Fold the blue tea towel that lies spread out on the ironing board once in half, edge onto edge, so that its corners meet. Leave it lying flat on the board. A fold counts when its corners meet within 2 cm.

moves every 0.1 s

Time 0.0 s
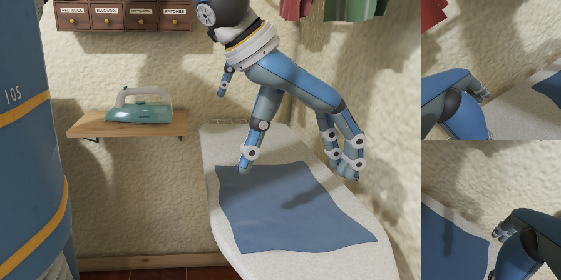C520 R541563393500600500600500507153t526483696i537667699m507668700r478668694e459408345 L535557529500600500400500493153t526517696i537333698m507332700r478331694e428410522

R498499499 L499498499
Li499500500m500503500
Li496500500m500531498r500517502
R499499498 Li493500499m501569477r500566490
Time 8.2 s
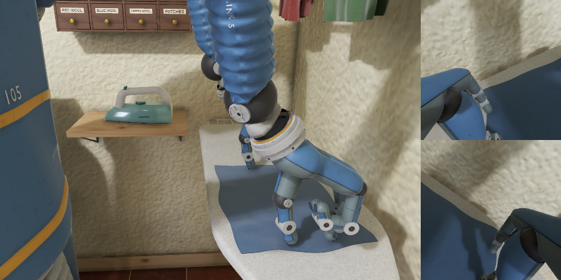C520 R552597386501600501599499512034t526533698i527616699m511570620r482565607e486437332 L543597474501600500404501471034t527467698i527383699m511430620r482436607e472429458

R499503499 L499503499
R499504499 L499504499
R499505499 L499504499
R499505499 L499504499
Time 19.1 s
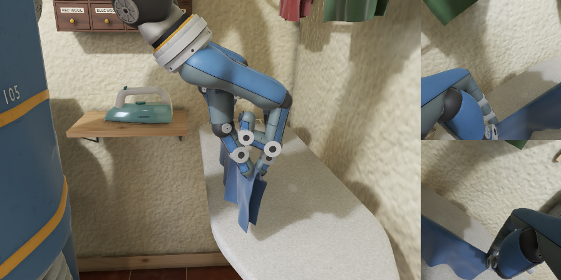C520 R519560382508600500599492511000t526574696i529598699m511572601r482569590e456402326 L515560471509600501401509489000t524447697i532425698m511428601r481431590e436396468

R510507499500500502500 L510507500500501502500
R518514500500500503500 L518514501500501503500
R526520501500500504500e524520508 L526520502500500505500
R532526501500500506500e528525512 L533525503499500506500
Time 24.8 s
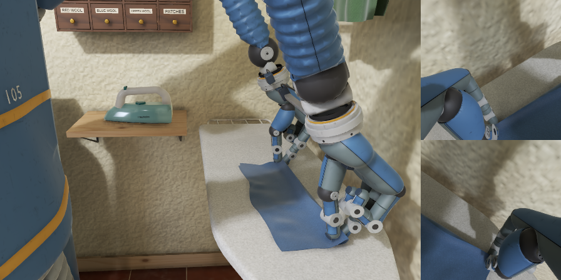C520 R564596386479598497597521511000t526574696i529598699m511572601r482569590e488441334 L559596476479598498403479490000t524446696i532423698m511429604r481432592e475435473

Lt502505501i496474502m500500512r501504514
Lt502508502i496475501m500500510
Li497481501m500500504r500501508
Li499494500m500500504
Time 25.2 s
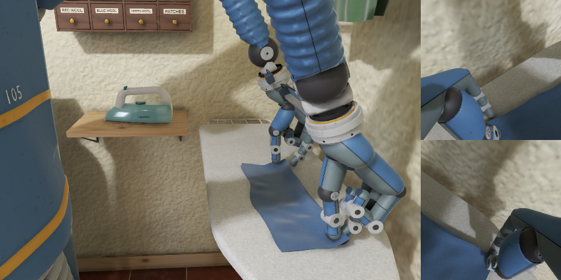C520 R564596386479598497597521510000t526574696i529598699m511572601r482569590e488441334 L559596476479598498403479490014t526453698i528396700m511429616r482435605e475435474

Lm500500503r500500502
Lm500500503
Li500501500m500501502
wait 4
L499498500
L499497505500500498500
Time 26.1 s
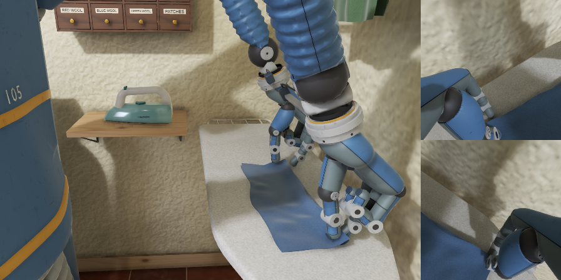C520 R564596386479598497597521510000t526574696i529598699m511572601r482569590e488441334 L559596476479598498403479490014t526454698i528397700m511430619r482435607e475435473

L499495511500500497500
L496489520501500495500
L492482524501500493500
L486474522501500491500
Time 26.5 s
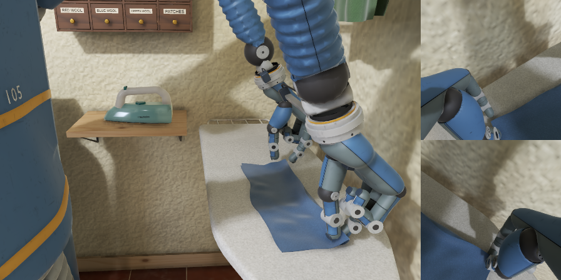C520 R564596386479598498597521510000t526574696i529598699m511572601r482569590e488441334 L559594480484599499402484490014t526454698i528397700m511430619r482435607e474433477

L480470514500500491500
L480472506500500493500
L482477500500500495500
hold
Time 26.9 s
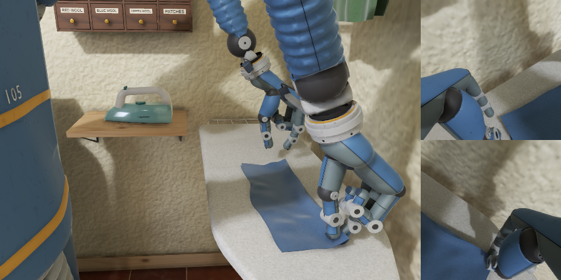C520 R564596386479598497597521510000t526574696i529598699m511572601r482569590e488441334 L554586484493600499401493490014t526454698i528397700m511430619r482435607e467424482

hold
L497497498
hold
hold
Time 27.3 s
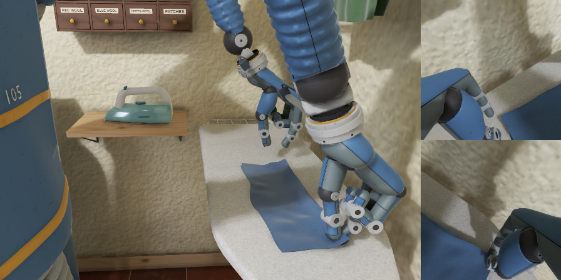C520 R564596386479598498597521510000t526574696i529598699m511572601r482569590e488442334 L553585484494600499401494490014t526454698i528397700m511430619r482435607e466423482

hold
hold
L499498499
hold
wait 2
